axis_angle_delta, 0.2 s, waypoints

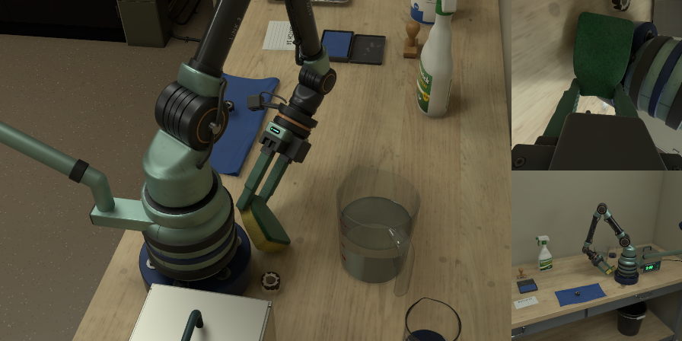R 110 -66 52, -63 38 -68, -60 33 73, 39. Camera -598 -287 825, 70 21 -69, 22 -97 -7

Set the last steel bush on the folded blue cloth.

position: 0.6 0.7 0.0; rotation: 0.00 0.00 1.00 4.0; gripper: 3.7
